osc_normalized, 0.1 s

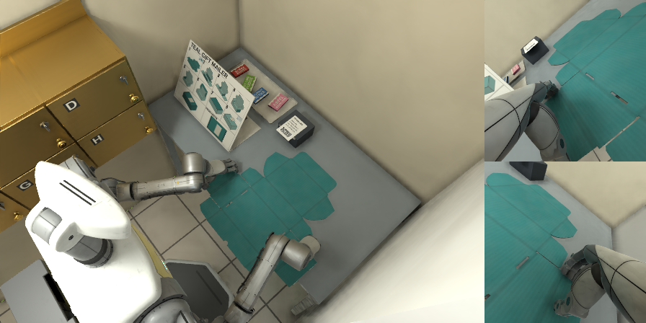R 531 -223 821, -16 0 -99, 99 2 -16, 50, tips 13 18 134, 25 84 135, 6 84 135, -11 84 131. L 475 218 807, -16 2 -99, -98 10 16, 104, tips 6 39 115, 25 -142 111, 6 -143 112, -12 -143 108. Base. Camera 184 -332 2146, 29 37 -89, 76 -64 -2

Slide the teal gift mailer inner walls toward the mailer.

[0.000, 0.000, 0.000, 0.000, 0.000, 0.000, 0.04, 0.000, 0.000, 0.000, -0.002, -0.002, 0.006, 0.000, 0.000, 0.000, 0.000, 0.000, 0.000, -0.001, 0.003, 0.002, 0.000, 0.000, 0.000, -1.00, 0.000, 0.000, 0.000, 0.000, 0.000, 0.000, 0.000, 0.000, 0.000, 0.000, 0.000, 0.000, 0.000, 0.000, 0.000]
